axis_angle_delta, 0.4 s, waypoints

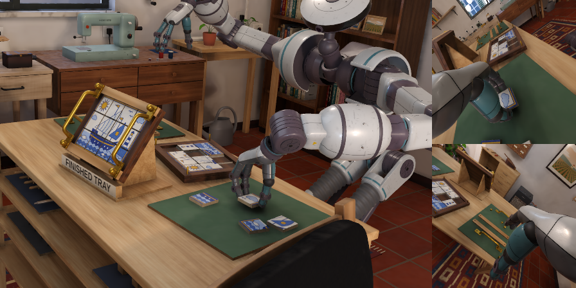R 560 -430 294, 0 0 -100, 98 21 0, 119, tips 21 -14 152, 30 130 154, 6 130 155. L 738 392 43, 0 -1 -100, -14 99 -1, 54, tips 20 -19 153, 30 -93 154, 6 -93 154. Base. Camera 1640 1587 693, -51 -79 -32, -85 52 8

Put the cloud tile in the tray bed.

right position: 0.0 0.0 0.0; thumb: 0.0 0.0 0.0; index: 0.0 0.0 0.0; middle: 0.0 0.0 0.0
left position: 5.1 -4.7 -0.1; rotation: 0.58 -0.72 -0.36 0.1; gripper: 3.9; thumb: 0.0 -0.7 -0.1; index: 0.0 0.3 -0.1; middle: 0.0 0.3 -0.1
base: 0.0 0.0 0.0
